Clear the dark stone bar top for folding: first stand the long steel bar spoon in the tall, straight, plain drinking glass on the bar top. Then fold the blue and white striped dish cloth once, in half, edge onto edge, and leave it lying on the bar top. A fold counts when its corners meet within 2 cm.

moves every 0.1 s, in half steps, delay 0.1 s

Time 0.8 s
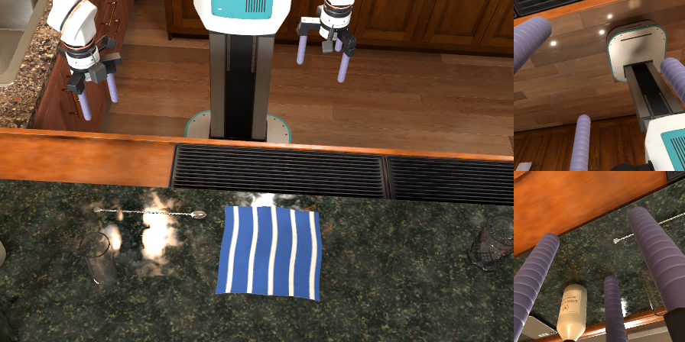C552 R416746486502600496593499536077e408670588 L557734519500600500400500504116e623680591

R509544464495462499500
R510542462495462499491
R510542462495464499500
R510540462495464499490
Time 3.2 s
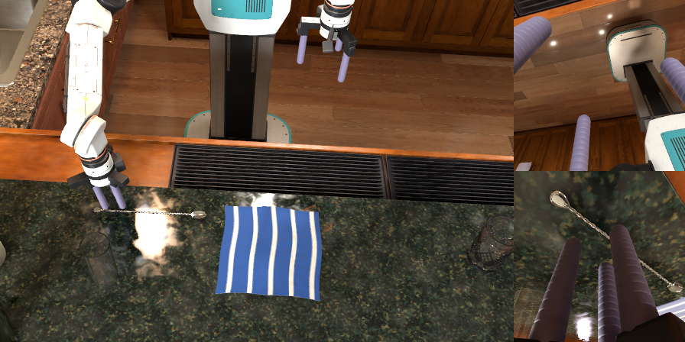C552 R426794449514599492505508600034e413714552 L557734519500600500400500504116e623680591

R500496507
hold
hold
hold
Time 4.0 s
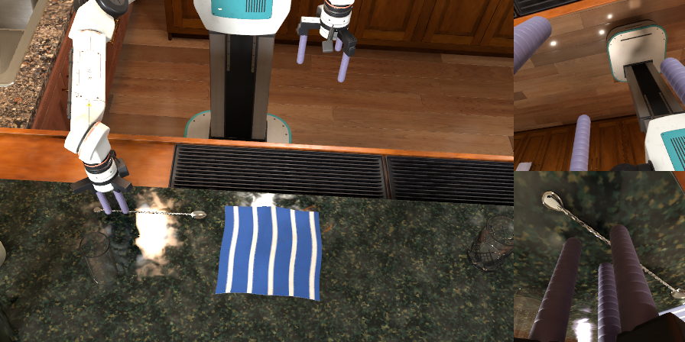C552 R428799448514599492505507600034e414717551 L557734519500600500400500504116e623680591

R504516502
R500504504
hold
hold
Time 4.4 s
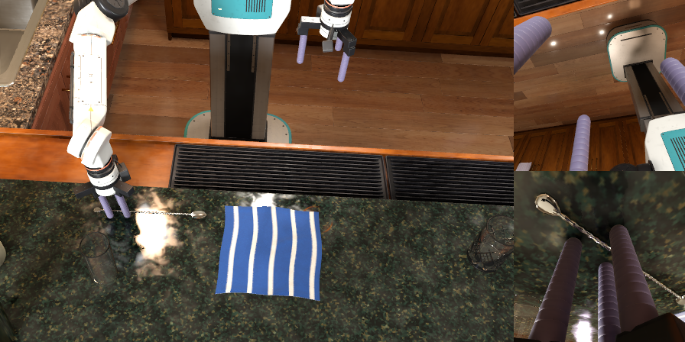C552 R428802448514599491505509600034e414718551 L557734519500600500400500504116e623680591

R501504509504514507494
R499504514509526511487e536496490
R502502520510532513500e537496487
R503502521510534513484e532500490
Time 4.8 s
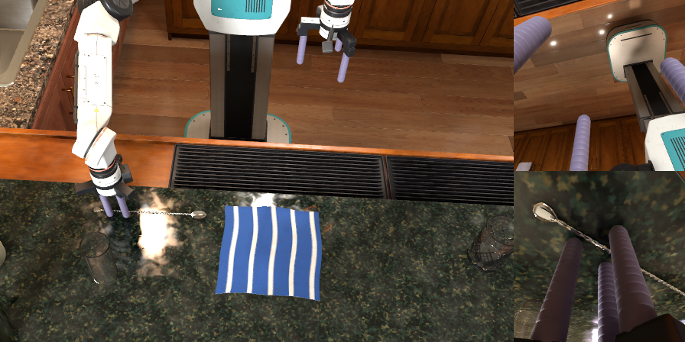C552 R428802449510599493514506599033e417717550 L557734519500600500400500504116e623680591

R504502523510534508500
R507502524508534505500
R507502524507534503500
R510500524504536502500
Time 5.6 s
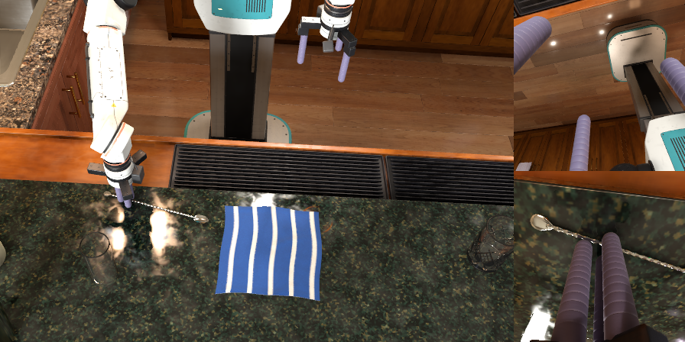C552 R431802458500600500566500576012e420710551 L557734519500600500400500504116e623680591

R510504524500536500500
R510504524500536500500
R510506524501536497500
R509506527501536497500
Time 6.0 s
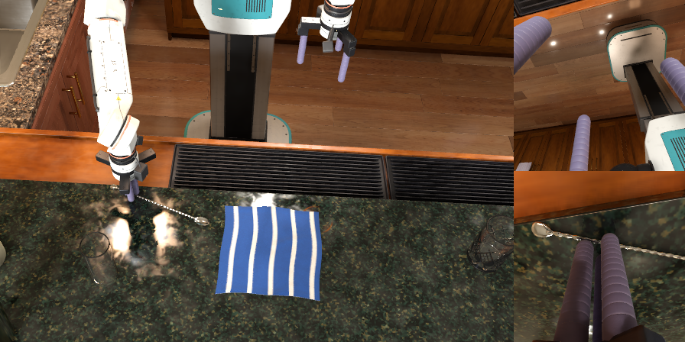C552 R434802462500600499583501555011e420704554 L557734519500600500400500504116e623680591

R509506530502538499500
R508506528500538500500
R509508530500536500500
R508508533502536499500e508482509
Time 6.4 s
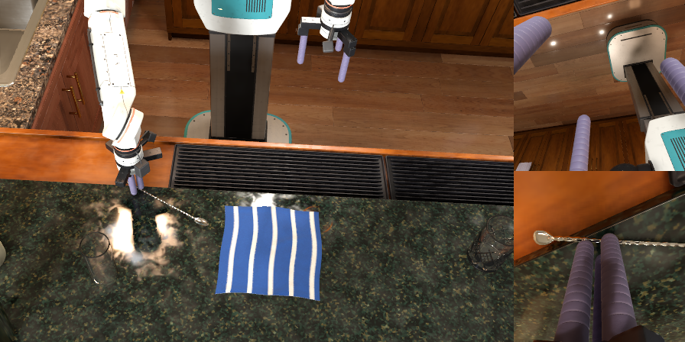C552 R436802467500600499596500529011e419699557 L557734519500600500400500504116e623680591

R506506541502534499500
R506506548500528500500e511470514
R502500555500518500500e523458519
R501500556500508500510e532458518
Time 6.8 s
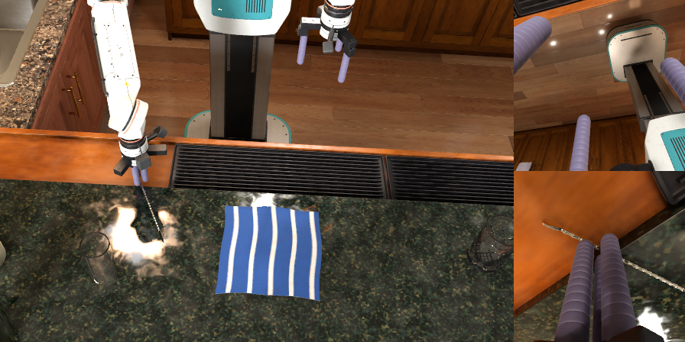C552 R438803476500600499600500507011e420692561 L557734518500600500400500504116e623680591

R500496535e522476510
hold
R498498501502500499500
R498500497
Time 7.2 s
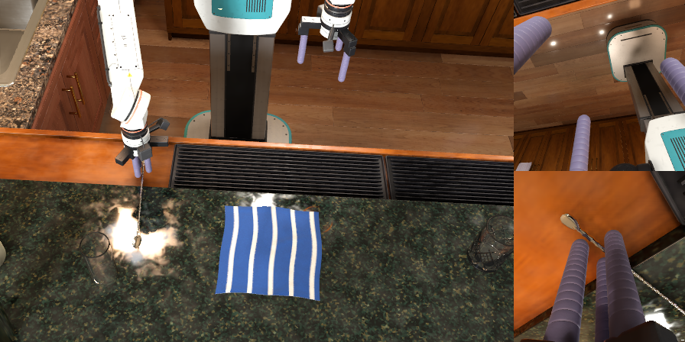C552 R438803482500600499600500505021e424685564 L557734519500600500400500504116e623680591

R500498481
R503498466
R502512476
R500524493
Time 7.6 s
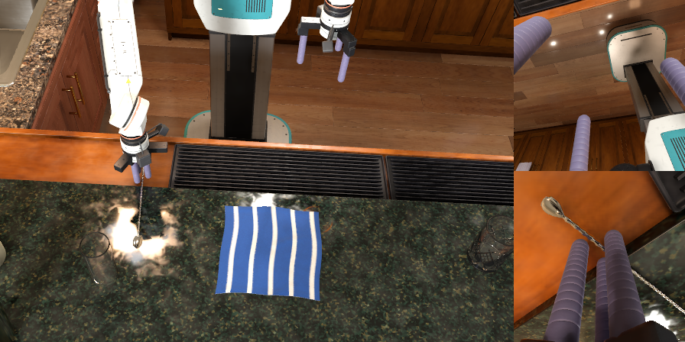C552 R438803477500600500600500505021e425688562 L557734519500600500400500504116e623680591

R499498503
hold
hold
hold
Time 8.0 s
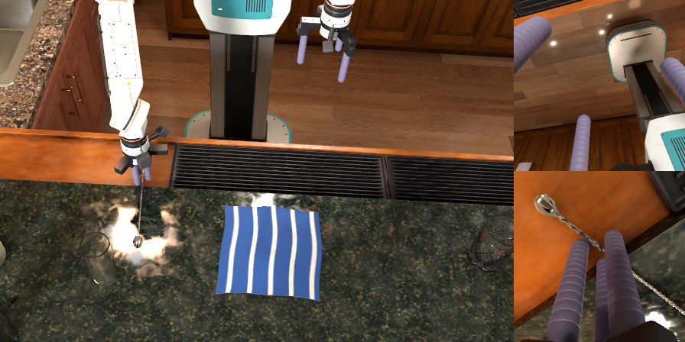C552 R438804477500600500600500505021e425689561 L557734519500600500400500504116e623680591

hold
hold
R498500508
R497502511
R498508508
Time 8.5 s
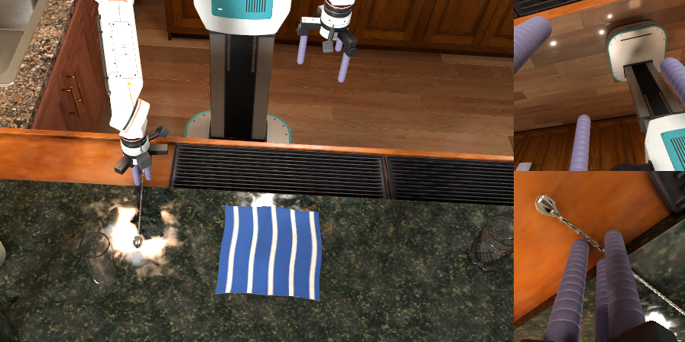C552 R438804477500600500600500505021e425689561 L557734519500600500400500504116e623680591

R499514505
R499512503
hold
hold
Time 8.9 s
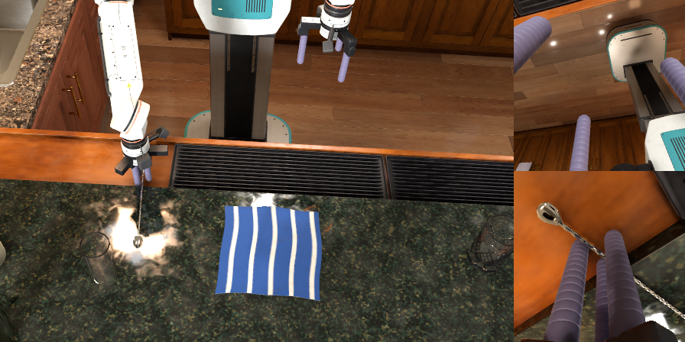C552 R438806478500600500600500505021e425690561 L557734519500600500400500504116e623680591

R500496504500500500479
hold
hold
hold
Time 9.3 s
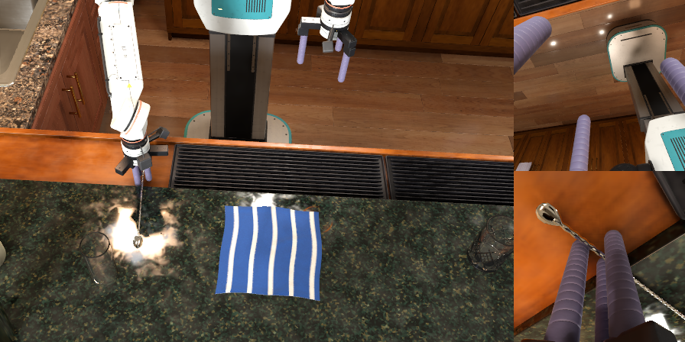C552 R438806478500600500600500505014e425690561 L557734519500600500400500504116e623680591

hold
hold
R498496501
R498480501
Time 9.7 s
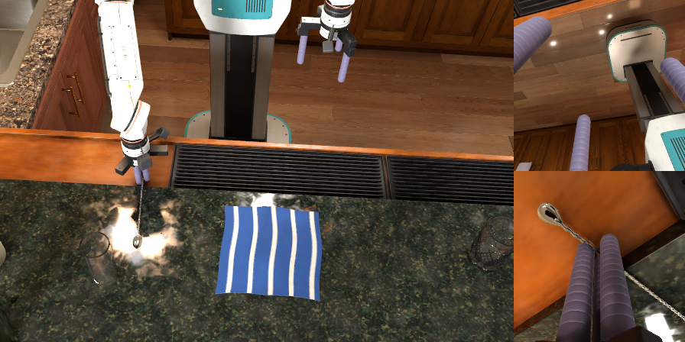C552 R438806478500600500600500505009e425690561 L557734519500600500400500504116e623680591

R499460503
R499442503
R499438503
R499460503
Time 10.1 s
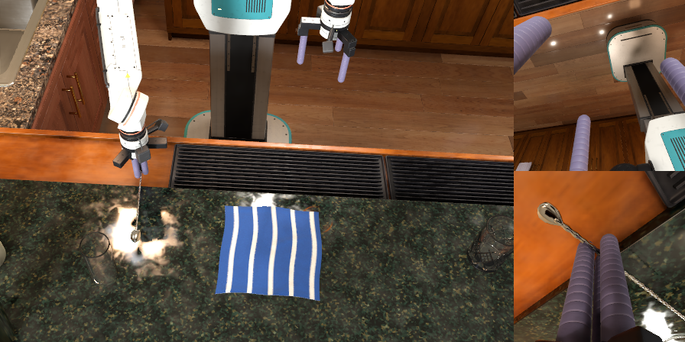C552 R438797478500600500600500505009e424686563 L557734519500600500400500504116e623680591

R499488503
hold
hold
hold
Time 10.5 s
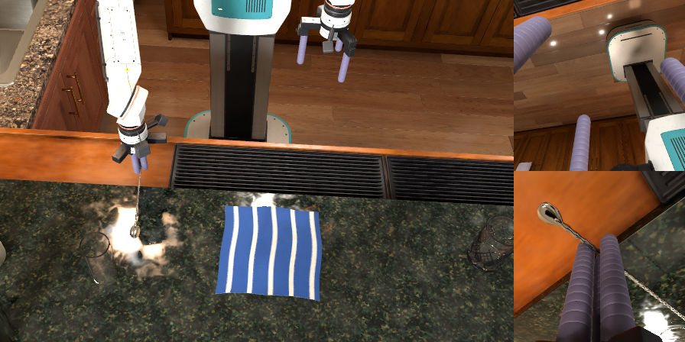C552 R438794478500600500600500505009e425684565 L557734518500600500400500504116e623680591

hold
hold
R499496503
hold
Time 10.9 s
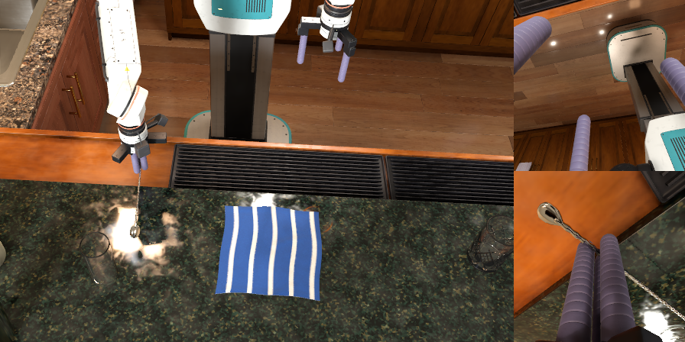C552 R438794478500600500600500505009e425684565 L557734519500600500400500504116e623680591

hold
hold
R495468499501492509500
R492440495503484517500
R494436490503480521500
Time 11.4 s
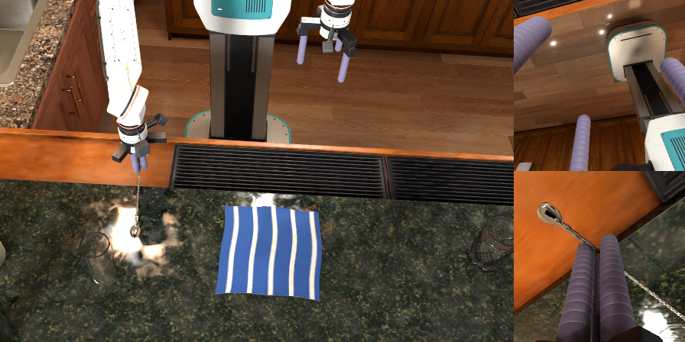C552 R437791477498600501600502507009e426683565 L557734518500600500400500504116e623680591

R492446486506476525500
R490450483506474525500
R490452480504474526500
R489450478504476526500
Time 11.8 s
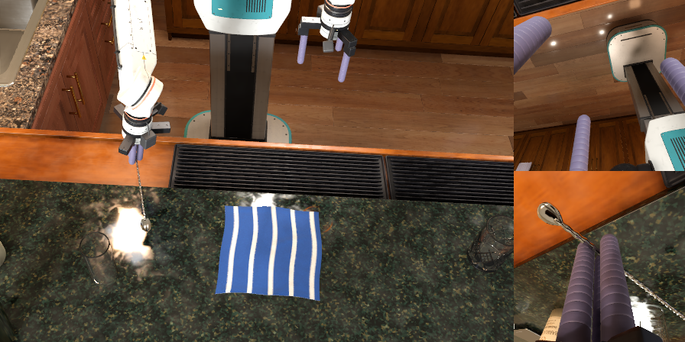C552 R436779474480598502595518525009e435682565 L557734519500600500400500504116e623680591

R488450479504476526500
R488452477504474526500
R489454474504474526500
R488454472504476526500
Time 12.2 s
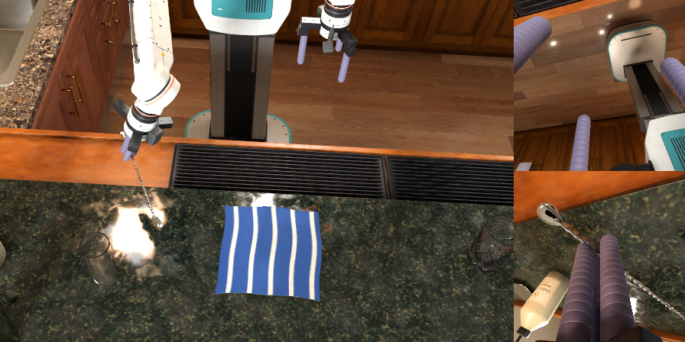C552 R433768468461592500583535544009e445682563 L557734519500600500400500504116e623680591

R487454471504476526500
R489454469504476526500
R489454469504474526500
R489456469506474525500
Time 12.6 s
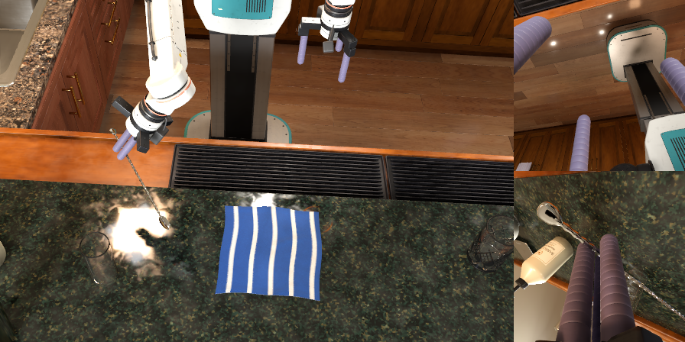C552 R431758461445583494565547560009e453686561 L557734518500600500400500504116e623680591

R489456469504476526500
R488456468504476526500e531524489
R488454465504474526500
R490456464504474526500
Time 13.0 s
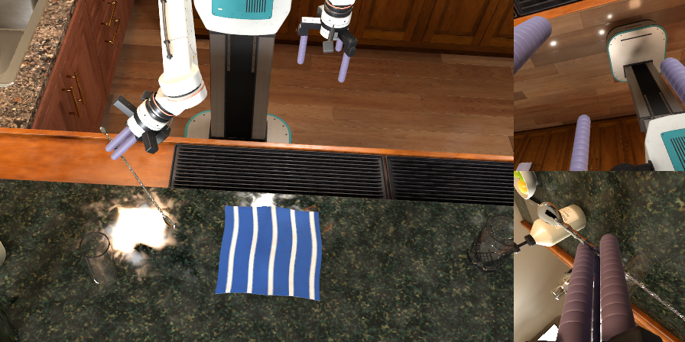C552 R429748453432572486542554573009e459689560 L557734519500600500400500504116e623680591

R488458465504474526500
R488456465504474526500
R490456464504474526500
R490456464503474524500
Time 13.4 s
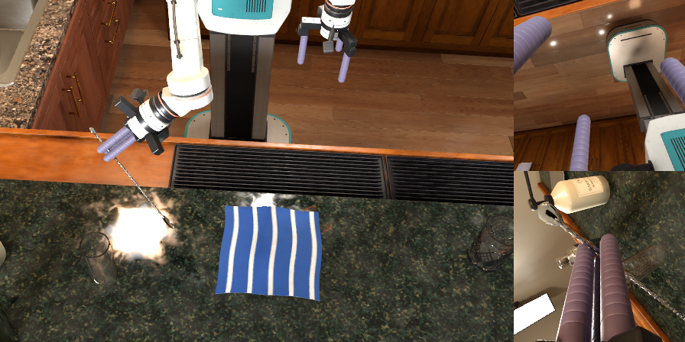C552 R427739445423558474515557581009e463691559 L557734519500600500400500504116e623680591

R490458464503474524500
R492458463504474526500
R491458461504474526500
R491458461503474524500
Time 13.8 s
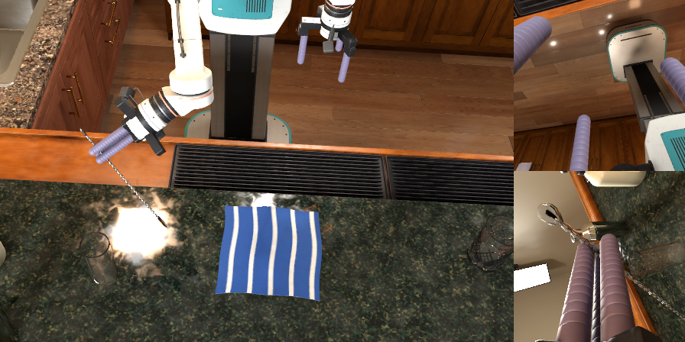C552 R425729436419544460488554583009e463692559 L557734519500600500400500504116e623680591

R492460463503474524500
R493460462504474526500
R493460462504474526500
R493460462506474525500
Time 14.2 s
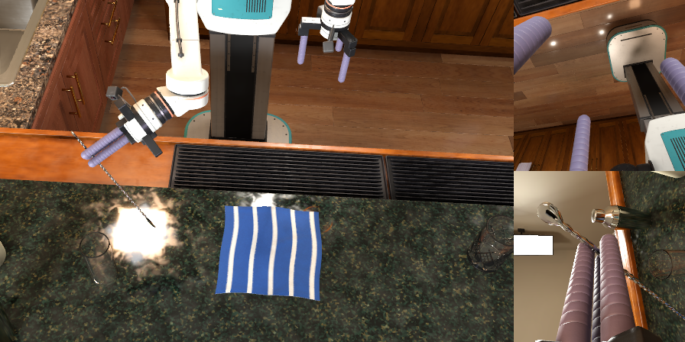C552 R424721426421530446462546580009e462692559 L557734519500600500400500504116e623680591

R493460462504474523500e492510491
R495462461503474524500
R497462460504474526500
R495462461504474526500
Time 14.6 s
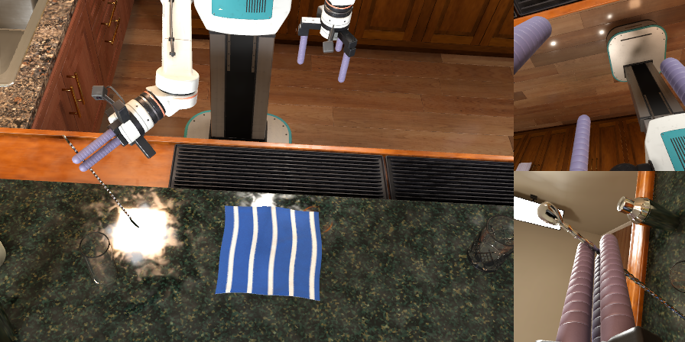C552 R423712416429518432440533573009e461692558 L557734519500600500400500504116e623680591

R492462460503474524500
R492462460503474524500
R495466461503472524500
R496476458506472525500
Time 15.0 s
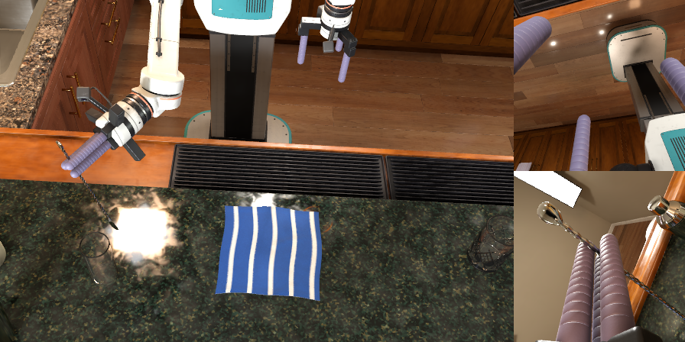C552 R422704406440509420422517560009e456693557 L557734519500600500400500504116e623680591

R497484460504476523500
R497492479501484513500
R498498497
hold
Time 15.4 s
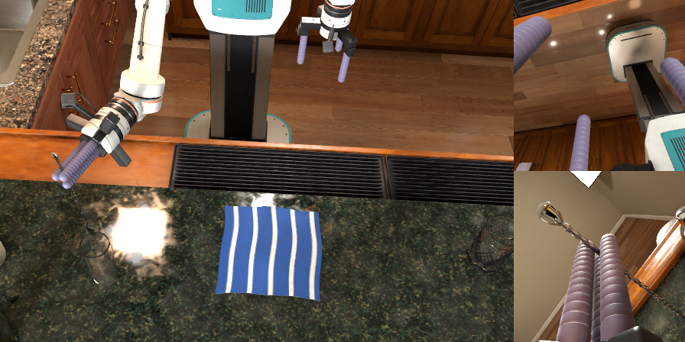C552 R422701398453504412412502547009e450697554 L557734519500600500400500504116e623680591

hold
hold
hold
R496500505
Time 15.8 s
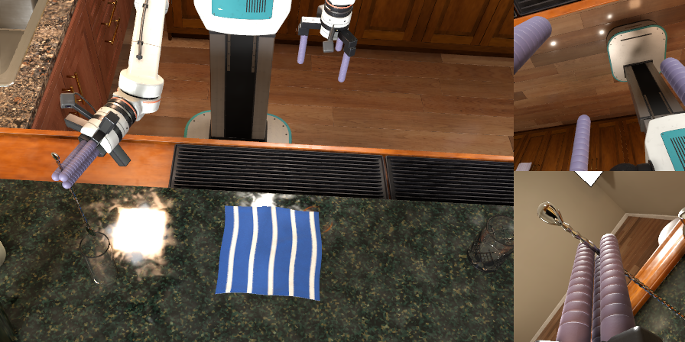C552 R422701398454503411411502546009e450697554 L557734519500600500400500504116e623680591

R495500508
hold
hold
hold
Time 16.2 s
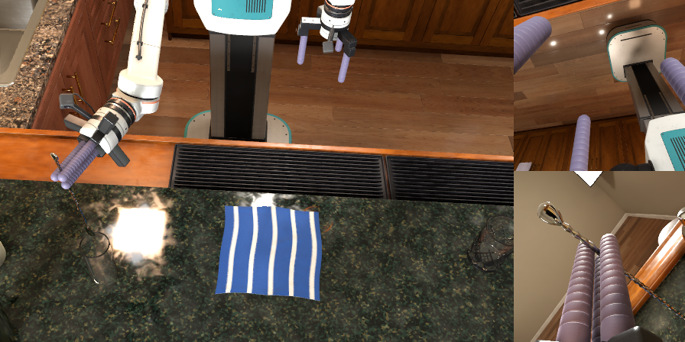C552 R421701398454503411411502546009e450696554 L557734518500600500400500504116e623680591

hold
R495540503
R494580501502500499500
R495596499503500498500
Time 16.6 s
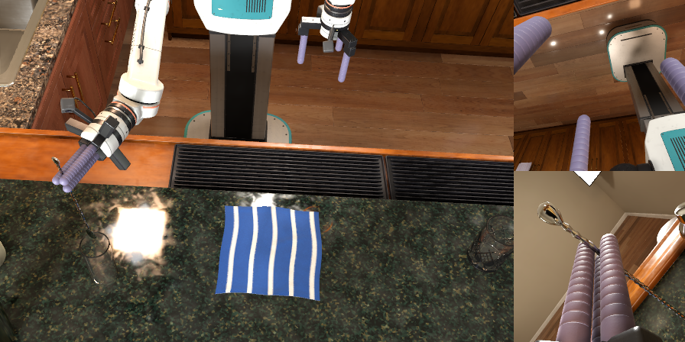C552 R421707398454504411411502546009e451697554 L557734519500600500400500504116e623680591

R493592500504500495500e510538482
R489590497505500492500
R485588495507500491500
R481582492508500490500
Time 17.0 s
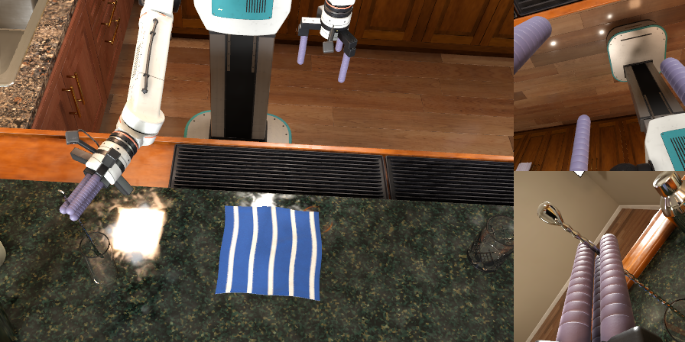C552 R420728396454509411411504546009e453703551 L557734518500600500400500504116e623680591

R483572491510498489500
R488550496508498493500
R491530501504500495500
R496516505
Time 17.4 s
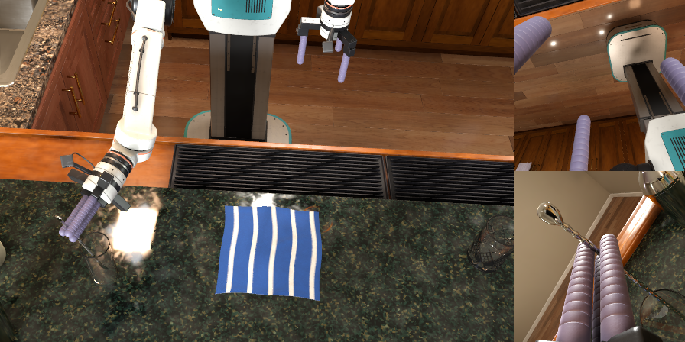C552 R417741394456516412411507546009e448712547 L557734518500600500400500504116e623680591

R497506507500500500540
R499502505500500500540
R499500505500500500540
R497498507500500500539
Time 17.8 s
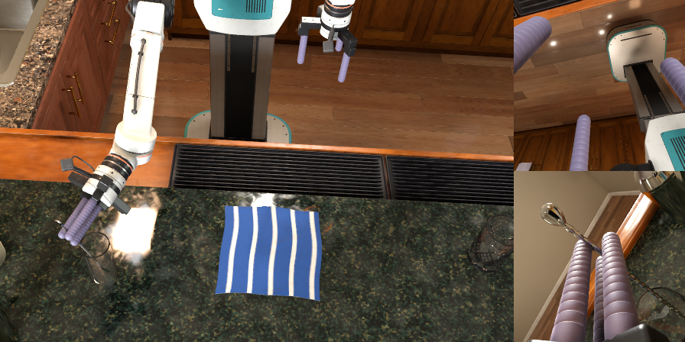C552 R416744393456517412412507546015e447714547 L557734519500600500400500504116e623680591

R500498507
hold
hold
hold
hold
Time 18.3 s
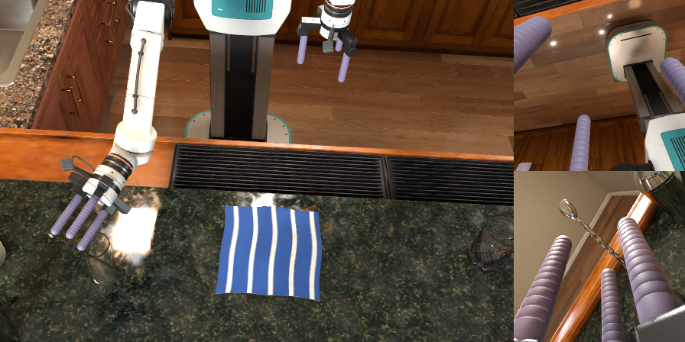C552 R416744393456518412412507546054e447713547 L557734519500600500400500504116e623680591

hold
L496496505
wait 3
R509494527500500500503
R519490547
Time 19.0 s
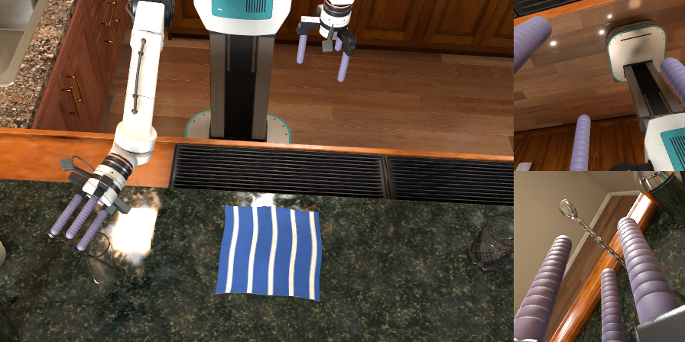C552 R416744393456518412412507546054e447713547 L557734519500600500400500504116e623680591

R526482559500500500505 L501496506
R529484567e547438535
R527484572500500500503e540436539 L498500501500502500493
R531486579e515430545 L496520477500510500500
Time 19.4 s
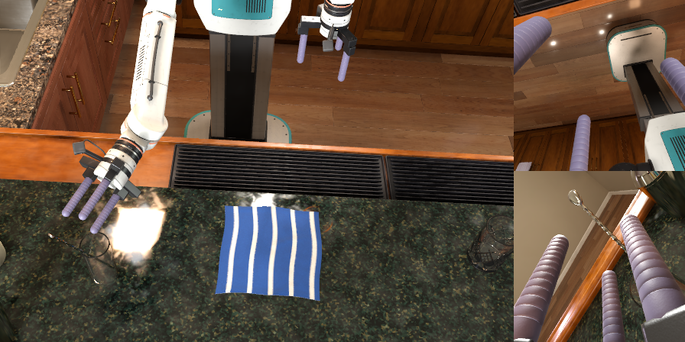C552 R421742403456517412411507546060e456697554 L557734519500600500400500504116e623680592

R537486585502502499500e501430548 L492538451499520498487
R546510565512502493500e483452534 L492548440499526498500
R558538538524500486500e475480513 L491548438498528501492
R564552525531500481500 L492548437498528501500
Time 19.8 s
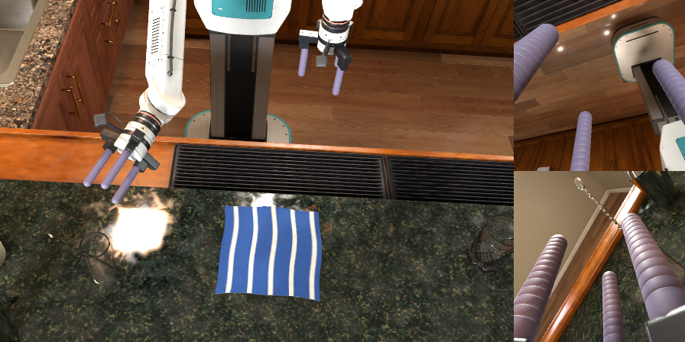C552 R430739420456519412411507546063e458682565 L556740512501600500401501515102e621684583

R567554525533500480500 L494550436497528499493
R569550529533500480500 L492550437497528499500e478540443
R567550530533500480500 L492546437497530499493e475542443
R567550530533500480500 L493546434497530499500e471542445
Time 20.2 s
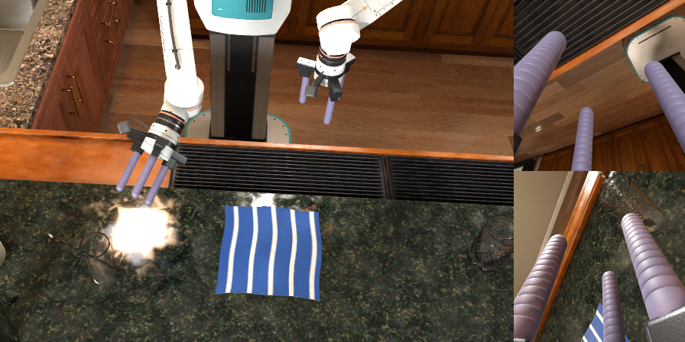C552 R447752426461547421413509548063e454681565 L554753495501600500408500539087e617691571

R567552530533500480500 L492544432497528499493e468542447
R570550530533500480500 L492544432497528499500e464544447
R572546531534500482500 L491544431497528499492e460544449
R572542531534500482500 L491542431497528499500e456546450
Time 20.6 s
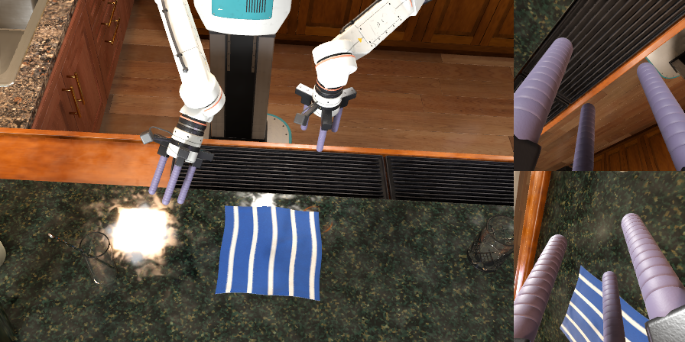C552 R463764432469570435414509551063e450686561 L553763480501600500419501558073e610700560

R573540533533500480500 L491540431497528499496
R573542533533500480500 L491542431497530499500
R572540534531500481500 L491542431496530500500
R572542534531500481500 L492544432496528500500
